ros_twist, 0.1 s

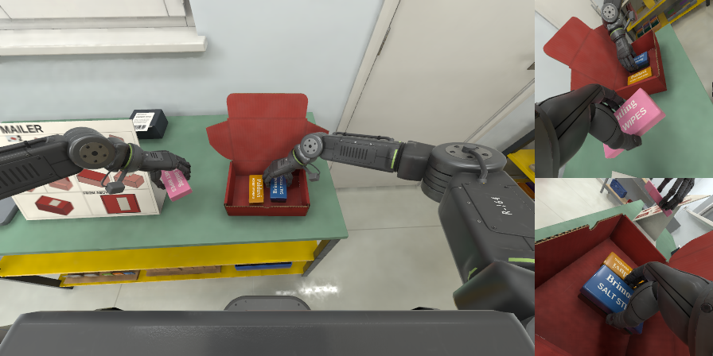R 504 -36 797, 1 0 -100, 0 100 0, 52, tips 13 6 105, 17 71 105, 4 71 105, -11 70 102, -23 70 92. L 439 254 912, 3 2 -100, -53 85 0, 51, tips 13 -7 105, 18 -70 105, 3 -70 105, -11 -70 102, -23 -73 92. Base. Head 0 54. Camera 126 1 1364, 58 0 -81, 0 -100 0

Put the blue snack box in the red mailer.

right_twist: {linear: {x: 0.000, y: 0.000, z: 0.000}, angular: {x: 0.00, y: 0.00, z: 0.00}}
right_gripper: {position: 0.054}
right_thumb: {thumb_x: 0.002, thumb_y: -0.020, thumb_z: 0.000}
right_index: {index_x: 0.000, index_y: 0.021, index_z: 0.000}
right_middle: {middle_x: 0.000, middle_y: 0.019, middle_z: 0.001}
right_ring: {ring_x: 0.000, ring_y: 0.018, ring_z: 0.000}
right_little: {little_x: 0.000, little_y: 0.000, little_z: 0.000}
left_twist: {linear: {x: 0.000, y: 0.000, z: 0.000}, angular: {x: 0.00, y: 0.00, z: 0.00}}
left_gripper: {position: 0.036}
left_thumb: {thumb_x: 0.000, thumb_y: 0.000, thumb_z: 0.000}
left_index: {index_x: 0.000, index_y: 0.000, index_z: 0.000}
left_middle: {middle_x: 0.000, middle_y: 0.000, middle_z: 0.000}
left_ring: {ring_x: 0.000, ring_y: 0.000, ring_z: 0.000}
left_little: {little_x: 0.000, little_y: 0.000, little_z: 0.000}
cmd_vel: {linear: {x: 0.000, y: 0.000}, angular: {z: 0.00}}
head: {pan: 0.00, tilt: 0.00}
